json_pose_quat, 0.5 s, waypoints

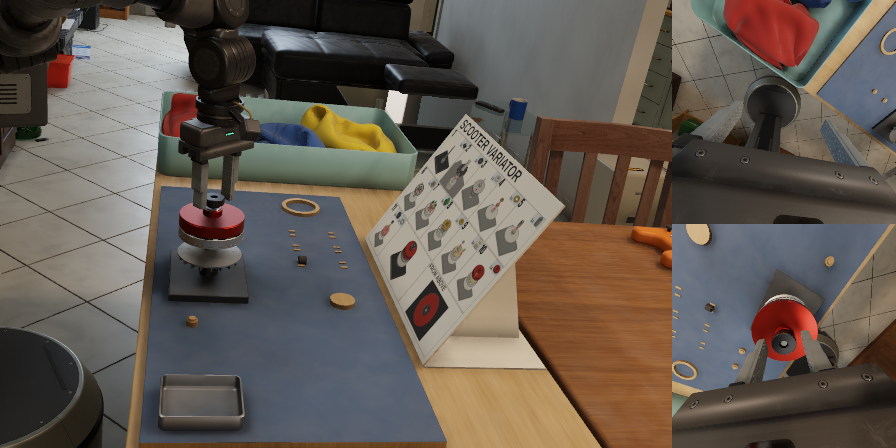R 286 -563 158, 2 0 -100, -94 -34 -2, 47. L 386 -28 324, 0 0 -100, 0 -100 0, 110. Base. Camera -190 -1580 623, 52 75 -40, 85 -52 13
{"right": {"position": [0.286, -0.563, 0.158], "rotation": [0.004, -0.819, 0.574, -0.007], "gripper": 0.047}, "left": {"position": [0.386, -0.028, 0.324], "rotation": [0.001, -1.000, 0.000, 0.001], "gripper": 0.110}, "base": [0.000, 0.000, 0.000]}

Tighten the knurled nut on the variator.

{"right": {"position": [0.287, -0.564, 0.159], "rotation": [0.003, -0.954, 0.301, -0.004]}}
